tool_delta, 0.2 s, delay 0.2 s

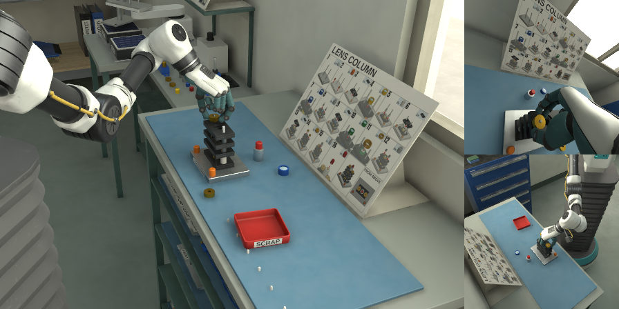R -39 585 1188, 0 100 1, 98 0 -20, 25, tips 15 26 124, 24 66 125, 6 67 125, -10 40 66, -21 39 59. Base. Camera 1593, 1 51 86, 100 -1 0

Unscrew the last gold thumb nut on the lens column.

R501501499500499552497t500499500i500494500m500500500r500500499l500500500 B500500500
